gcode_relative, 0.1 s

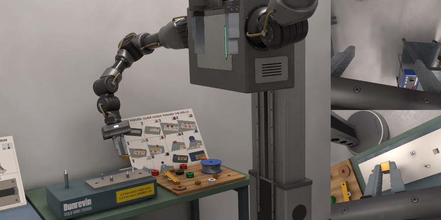R 319 -423 958, -8 44 -89, 99 -7 -12, 15. L 410 481 1386, 0 0 -100, 0 100 0, 110. Base. Camera 849 1226 1417, -40 -90 -17, -91 41 -5

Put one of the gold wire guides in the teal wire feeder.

T1 G91 G1 X16.4 Y-0.3 Z-2.1 A3.8 B-1.1 C1.6 S0.0
